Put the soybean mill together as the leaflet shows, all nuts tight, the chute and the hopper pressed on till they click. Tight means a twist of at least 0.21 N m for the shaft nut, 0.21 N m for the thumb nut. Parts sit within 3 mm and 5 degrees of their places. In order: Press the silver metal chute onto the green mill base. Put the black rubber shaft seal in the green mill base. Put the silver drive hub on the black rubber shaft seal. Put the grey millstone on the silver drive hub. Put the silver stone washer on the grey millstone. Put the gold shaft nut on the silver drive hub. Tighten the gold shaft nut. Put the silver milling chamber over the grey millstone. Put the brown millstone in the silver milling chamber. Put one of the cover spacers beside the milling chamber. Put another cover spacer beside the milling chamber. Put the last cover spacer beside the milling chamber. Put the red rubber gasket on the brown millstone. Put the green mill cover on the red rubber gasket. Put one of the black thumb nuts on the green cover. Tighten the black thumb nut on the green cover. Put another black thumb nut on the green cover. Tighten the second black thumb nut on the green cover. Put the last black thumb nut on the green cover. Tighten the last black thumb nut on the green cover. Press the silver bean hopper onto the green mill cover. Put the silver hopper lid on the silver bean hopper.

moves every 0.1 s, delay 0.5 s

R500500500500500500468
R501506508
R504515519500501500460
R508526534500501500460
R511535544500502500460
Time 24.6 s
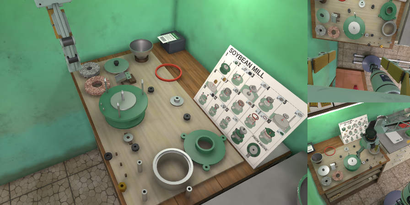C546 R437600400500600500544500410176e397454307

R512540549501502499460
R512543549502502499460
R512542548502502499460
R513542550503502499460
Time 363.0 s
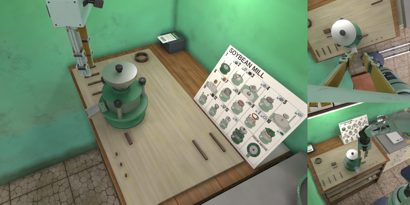C546 R444618410500600500500500400040e386453345

hold
hold
hold
hold
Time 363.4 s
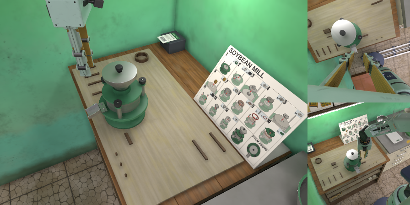C546 R444618410500600500500500400040e386453345

done
